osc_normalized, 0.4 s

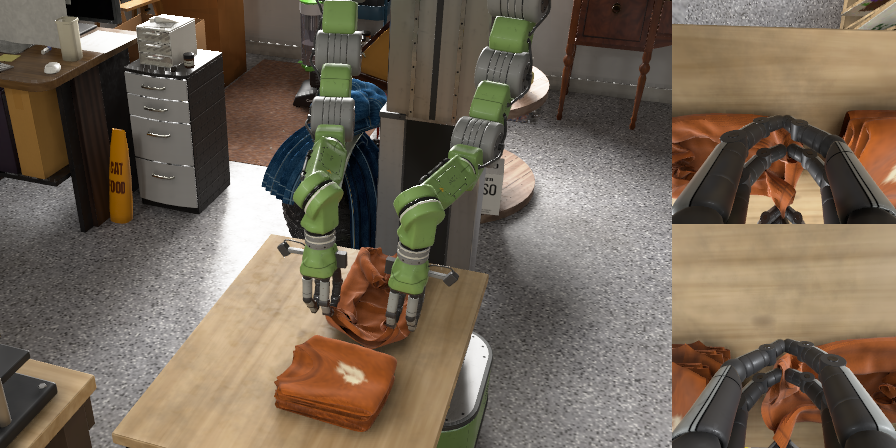R 572 -64 55, 3 5 -100, -100 0 -3, 0, tips 18 -4 147, 18 5 148, -18 6 144, -18 -8 145. L 574 104 62, 3 -6 -100, 100 0 3, 0, tips 19 3 147, 18 -6 148, -18 -4 145, -18 11 147. Base. Camera 1822 387 1024, -82 -28 -50, -33 94 1

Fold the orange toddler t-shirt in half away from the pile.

[-0.102, -0.011, 0.134, 0.011, -0.035, -0.001, 1.00, 0.000, 0.000, 0.000, 0.000, 0.000, 0.000, 0.000, 0.000, 0.000, 0.000, 0.000, 0.000, -0.117, -0.001, 0.097, 0.000, -0.040, 0.002, 1.00, 0.000, 0.000, 0.000, 0.000, 0.000, 0.000, 0.000, 0.000, 0.000, 0.000, 0.000, 0.000, 0.000, 0.000, 0.000]
